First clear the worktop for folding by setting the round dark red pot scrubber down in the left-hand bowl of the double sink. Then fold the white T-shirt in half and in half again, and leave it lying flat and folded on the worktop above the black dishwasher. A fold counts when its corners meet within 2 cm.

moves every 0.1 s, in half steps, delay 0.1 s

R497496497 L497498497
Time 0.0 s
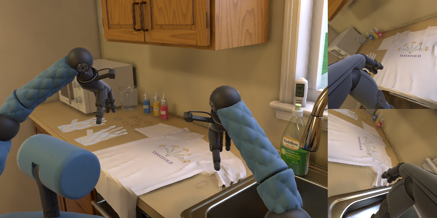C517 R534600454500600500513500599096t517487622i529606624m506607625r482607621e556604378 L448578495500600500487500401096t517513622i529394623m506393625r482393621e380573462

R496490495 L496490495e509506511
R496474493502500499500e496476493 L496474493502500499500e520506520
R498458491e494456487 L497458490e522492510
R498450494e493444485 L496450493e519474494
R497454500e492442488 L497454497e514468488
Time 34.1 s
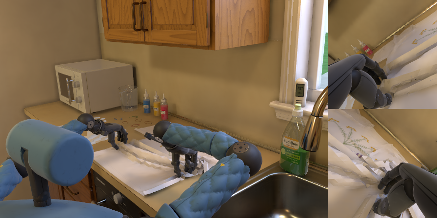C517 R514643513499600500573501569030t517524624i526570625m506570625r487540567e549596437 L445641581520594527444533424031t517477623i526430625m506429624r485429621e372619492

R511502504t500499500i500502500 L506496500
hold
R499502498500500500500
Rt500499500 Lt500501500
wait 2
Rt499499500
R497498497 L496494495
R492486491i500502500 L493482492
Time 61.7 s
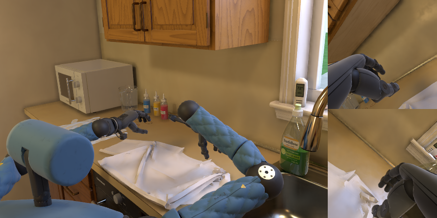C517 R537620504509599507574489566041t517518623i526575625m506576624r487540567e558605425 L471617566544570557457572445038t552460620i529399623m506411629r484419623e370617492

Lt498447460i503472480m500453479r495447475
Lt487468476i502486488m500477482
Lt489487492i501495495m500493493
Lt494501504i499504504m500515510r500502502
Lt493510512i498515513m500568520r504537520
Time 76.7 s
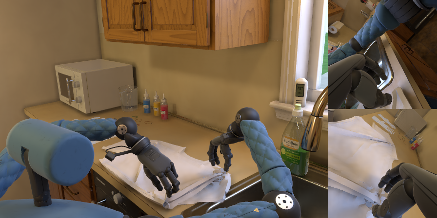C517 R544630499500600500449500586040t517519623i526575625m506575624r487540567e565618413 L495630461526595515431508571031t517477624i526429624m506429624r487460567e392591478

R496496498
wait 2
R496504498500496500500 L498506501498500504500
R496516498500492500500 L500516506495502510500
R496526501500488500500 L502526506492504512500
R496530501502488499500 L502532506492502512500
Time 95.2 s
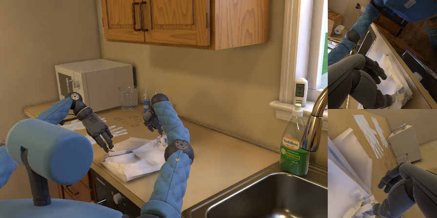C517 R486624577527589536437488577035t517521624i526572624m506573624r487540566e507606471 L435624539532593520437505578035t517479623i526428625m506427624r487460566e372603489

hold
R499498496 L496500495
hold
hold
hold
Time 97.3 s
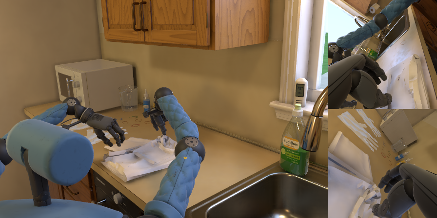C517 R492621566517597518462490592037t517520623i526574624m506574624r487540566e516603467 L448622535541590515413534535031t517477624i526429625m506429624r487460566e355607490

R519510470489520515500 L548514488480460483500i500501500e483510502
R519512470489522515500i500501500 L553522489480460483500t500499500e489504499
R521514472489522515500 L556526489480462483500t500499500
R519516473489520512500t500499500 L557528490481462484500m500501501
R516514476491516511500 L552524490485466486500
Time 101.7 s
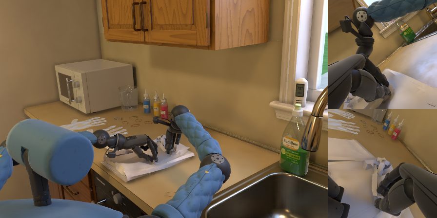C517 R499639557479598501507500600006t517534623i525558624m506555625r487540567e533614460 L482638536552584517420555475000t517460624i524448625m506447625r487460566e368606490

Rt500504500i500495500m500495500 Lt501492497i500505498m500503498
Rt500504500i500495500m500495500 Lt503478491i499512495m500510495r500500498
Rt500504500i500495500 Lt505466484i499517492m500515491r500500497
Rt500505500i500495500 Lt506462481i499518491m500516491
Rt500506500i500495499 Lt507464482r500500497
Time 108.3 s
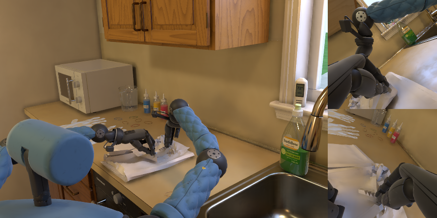C517 R498633557479598501507500600000t516542624i524548624m506550626r486543556e531610461 L481633536552584516420555475000t516455623i524449625m506454623r486457556e367605490

hold
R493484501503500500500 L491484502500498500500
R487468506507498499500 L485470507500496500500
R476448512512498495500 L473454515502494499500
R467438520513498494500 L466446521502492499500e486478493
R458436528516496494500 L455442533502490499500
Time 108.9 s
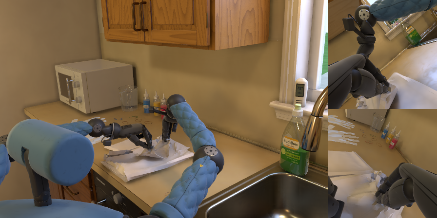C517 R495626560480598507506494600000t516542624i524548624m506549626r486543556e528608462 L478626540552584518421555473000t516455623i524449625m506454623r486457556e366602489

R452440533519496494500 L449444541500490500500
R449450539520496493500 L441454548499490498500
R443458541520496493500 L436462552499490498500
R440470541520496493500 L433474554500488500500
R440484541522496492500 L433486554502488499500
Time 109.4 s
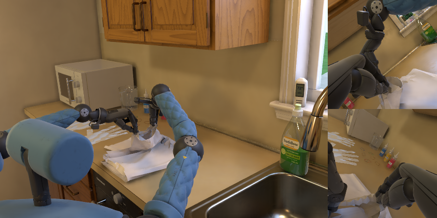C517 R481612572485596523501477597000t516542624i524548624m506549625r486543556e514602468 L463614553551583523424556465000t516455623i524449625m506454623r486457556e360599488

R441504542523496490500 L435502556502488499500e485516505
R443522544523494490500 L436518557500488500500e490524506
R444536542523494493500 L441530554502488499500e489530509
R449546539523496493500 L444540548502488499500e487538509
R456550532520496493500 L450546540501488502500
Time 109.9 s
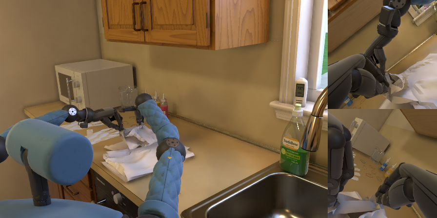C517 R465619586492590543493456590000t516542624i524548624m506549625r486543556e499607473 L444620570548582530430557457000t516455623i524449625m506454623r486457556e353605490

R464552523516496494500 L459548529501490502500
R475542514513498497500 L470542520500494500500
R484530509509498498500 L482528513
R493514501 L493512504502498499500t501502500i500500499m500495502r500501503
L497502497r500502506
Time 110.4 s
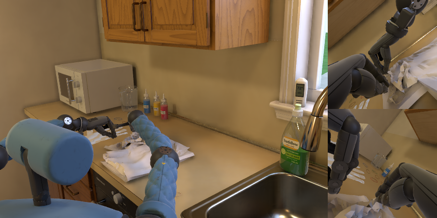C517 R458629592493585552489448585000t516542624i524548624m506549625r486543556e495614475 L436630576547582532432557453000t516456624i524448625m506454623r486457557e350612491

R502496493 Lr500502507
Lt501492497i500505498m500501499r500501504
Lt501489496i499507498m500502499r500500497
Lt501492497i500505498m500501499r500500497
R502498493 Lt500499499i500502499m500498501r500500497
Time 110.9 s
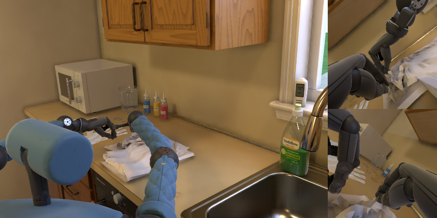C517 R458629591493585552489448585000t516542624i524548624m506549625r486543556e495614475 L436630576547582533433557453000t517457623i524447625m506452623r487459561e349612491

R503498492e499498498 L503496495m500497501r500499500
Lt500498499m500498501r500499501
hold
Lr500500501
R499498493
hold
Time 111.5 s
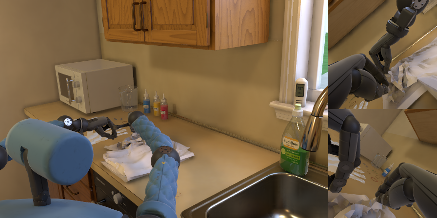C517 R459629591493585552489448585000t516542624i524548624m506549625r486543556e497613475 L437630576547582533432557453000t517458623i524447625m506451623r487459561e350611491

hold
hold
L502498499498498501500t500500499i500499500m500497501r500500501
L501498502498496504500t500508500i501492501m500489502r500501503
L502500506497494505500t500517500i501490500m500486501r500501505
L502500509497492505500t500519501i501484501m500482501r500501505
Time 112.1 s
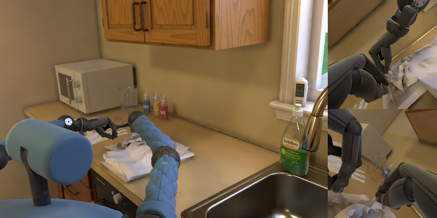C517 R459629591493585552489448585000t516542624i524548624m506549625r486543556e497613475 L437630577545583532432556452000t517459623i524445625m506447624r487459562e351611491

L505502509495492507500t500513500i501488500
L502502509495492507500
L504510507497492505500t500501500i500498499m500498500
L507516508497492505500
L508524506495492504500
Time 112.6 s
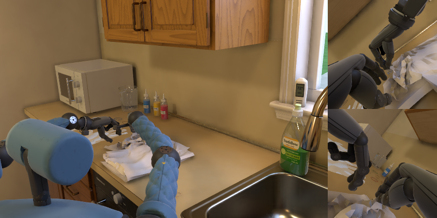C517 R459629591493585552489448585000t516542624i524548624m506549625r486543556e497613475 L437632581538587532433550445031t517477623i526429625m506430625r487460567e357608491

L508528506495492504500t500499500i500501500
L505524503497494505500
L504516502498496504500t500497500i500502500m500504499
L502508499t500497500m500503499
L500504497t501489498i500505499m500506498r500500497
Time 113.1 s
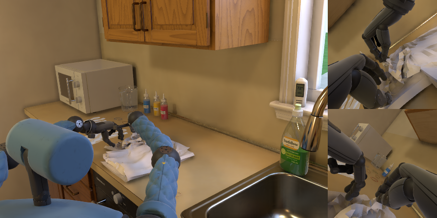C517 R459629591493585552489448585000t516542624i524548624m506549625r486543556e497613475 L439639583533589530435545439027t517475623i526431625m506432625r487460567e363610491

L499502496t500497500i500505500m500504500r500500499
L500502494t500498500r500500501
Lt499500501i500503500m500503501r500500502
L500500494i500505500m500504500r500500501
L500502494t500497500m500505500
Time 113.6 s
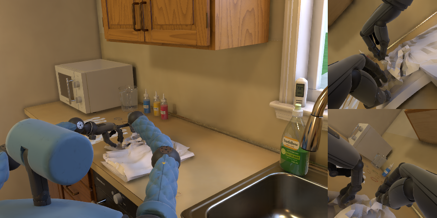C517 R459629591493585552489448585000t516542624i524548624m506549625r486543556e497613475 L439640584533589531435545439016t517470623i525437624m506437624r487460567e363611491

L500502494t500496500i500504500m500505500
L500500494t500496500i500505500m500504500
L500500494t500496500m500505500
Lt500496500i500505500m500505500
L498496494t500496500i500505500m500505500
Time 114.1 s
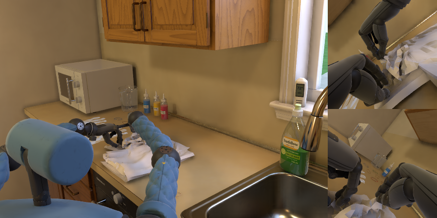C517 R459629591493585552489448585000t516542624i524548624m506549625r486543556e497613475 L440642584533589531435545439004t517465623i524444625m506445625r487460567e363612492

L495492494t500496500i500505500m500505500
L490486495t500496500i499506499m500505500
L482484494t500495500i499506499m500505500e496494498
L479484494t500494500m500503500
L485488495t500493500
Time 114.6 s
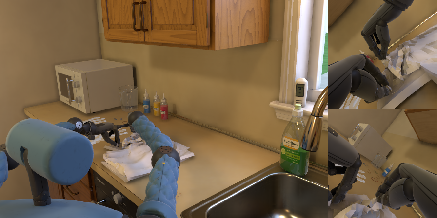C517 R459629591493585552489448585000t516542624i524548624m506549625r486543556e497613475 L437640584533589531435545439000t516462624i524448625m506452625r487460567e360609491

Lt501491499i500504499m500502499
Lt503481493i499510496m500508495r500500498
Lt504470486i499516493m500514491r500500497
Lt506463481i498519491m500517489r500500497
Lr500500497
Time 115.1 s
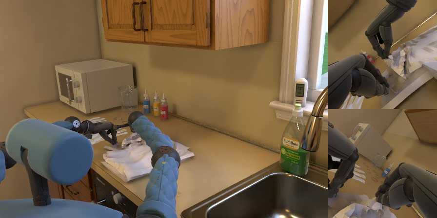C517 R459629591493585552489448585000t516542624i524548624m506549625r486543556e497613475 L436639583533589531435545439000t515459625i524452624m506453624r487460565e360609491

Lt502499499i500497500m500496500r500500497
L498496494r500499499
Li500498500r500500502
Lt502487496i500506498m500504498r500500501
Lt503482494i499509497m500507497r500500497
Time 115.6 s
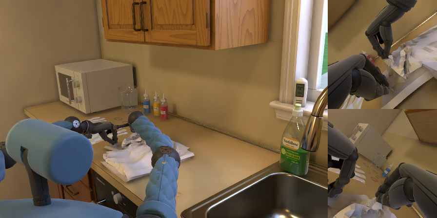C517 R459629591493585552489448585000t516542624i524548624m506549625r486543556e497613475 L435639583533589531435545439000t516459624i524448625m506449624r487460563e359609491

Lt502491497i500505498m500503498r500500497
Lt501500499i500501499m500499500r500500497
Lr500499500
Lt500498499r500500502
Lt500496499m500501500r500500502
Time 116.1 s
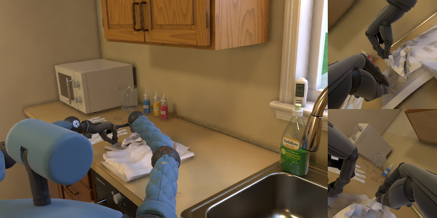C517 R459629591493585552489448585000t516542624i524548624m506549625r486543556e497613475 L435639583533589531435545439000t516459623i524448625m506449624r487459560e360609491

Li500502500r500500501
Lt501496499
L495498494
L488500495t501497499i500502499
L479500497502498499500
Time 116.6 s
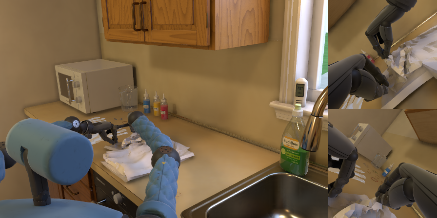C517 R459629591493585552489448585000t516542624i524548624m506549625r486543556e497613475 L435639583533589530435545439000t516458623i524448625m506449624r487459562e359609491

L476500497r500500501
L475498498
L479498497r500499500
L486498496r500500499
hold
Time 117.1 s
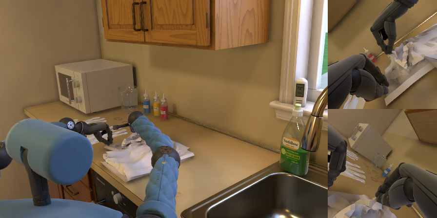C517 R459629591493585552489448585000t516542624i524548624m506549625r486543556e497613475 L429640584533589531436546439000t516458623i524448625m506449624r487459562e354610491

hold
hold
hold
hold
hold
hold
L499498496
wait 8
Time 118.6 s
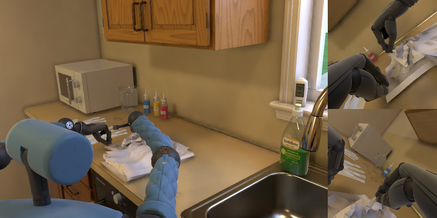C517 R459629591493585552489448585000t516542624i524548624m506549625r486543556e497613475 L428640584533589531436546439000t516458623i524448625m506449624r487459561e353610491

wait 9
Lt500497498
Li500501499
hold
L503494497502502499500t500499499i500499500m500500499
L504492502505506496500t500506500i501493501m500493500r500500502
L507492502508510493500t500514501i501488501m500488501r500501504
L510496505508510491500t500516501i501485501m500488501r500501505
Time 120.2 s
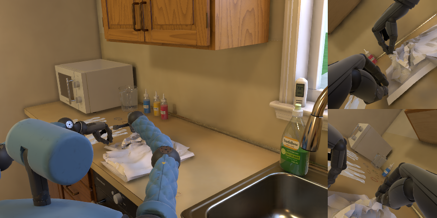C517 R459629591493585552489448585000t516542624i524548624m506549625r486543556e497613475 L429639585537587532434549443005t516464623i525441625m506444624r487459563e354613491

L512496505508510491500i501490500m500489501
L515500503508508491500t500505500m500494500
L516502500506506495500i500499499
L516504494503502497500
L518502487t500499500i500501500
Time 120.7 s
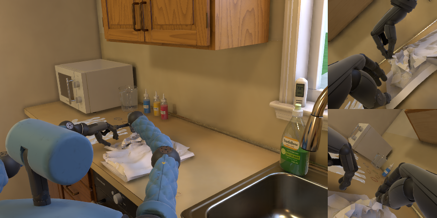C517 R459629591493585552489448585000t516542624i524548624m506549625r486543556e497613475 L434640587544583534434556450026t516475623i525432625m506433625r487460567e359619492

L518500482t501499500
L516498479
L516496479
L513496481
L508496485
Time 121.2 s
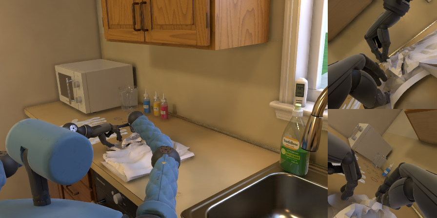C517 R459629591493585552489448585000t516542624i524548624m506549625r486543556e497613475 L438640583544583534434556450024t517474623i525433625m506433625r487460567e357618492

L504498489
hold
L500496494
Lt500498501i500504500m500503500
Lt500496501i499506500m500505500
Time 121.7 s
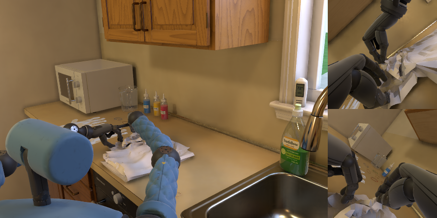C517 R459629591493585552489448585000t516542624i524548624m506549625r486543556e497613475 L439640582544583534434556450023t517473623i525433625m506434625r487460567e356618492

Lt500496500i499506500m500505500
Lt500494500i499506500m500505500
Lt500494500i499506500m500505500
Lt500495500i499506500m500505500
Lt500494500i499507500m500506500
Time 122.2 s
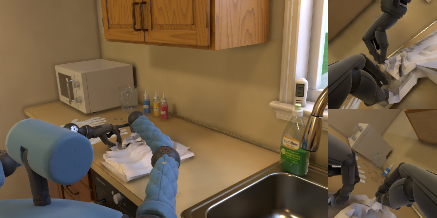C517 R459629591493585552489448585000t516542624i524548624m506549625r486543556e497613475 L439640582544583534434556450007t517466624i524443625m506442625r487460567e356618492

Lt500494500i499507500m500506500
Lt500494500i499507499m500506500
Lt500494499i499506498m500506499
Lt500492499m500506499
Lt501489497i499507498m500504498
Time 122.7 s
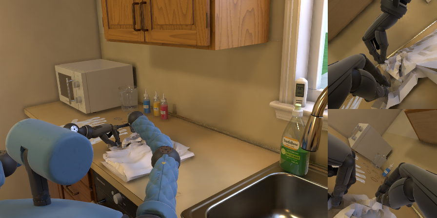C517 R459629591493585552489448585000t516542624i524548624m506549625r486543556e497613475 L439640582544583534434556450000t516462625i524448625m506449625r487460567e356618492

Lt503476491i499514495m500509495r500500498
Lt505465483i498521491m500515491r500500497
Lt506462481i498521490m500516490
Lr500500497
Lr500500497
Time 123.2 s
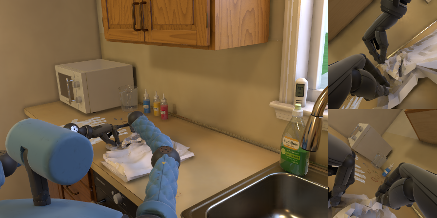C517 R459629591493585552489448585000t516542624i524548624m506549625r486543556e497613475 L439640582544583534434556450000t516461625i524448625m506453623r487460563e356618492

Lr500500497
Lm500512492r500500497
Lr500500497
hold
Lr500499498
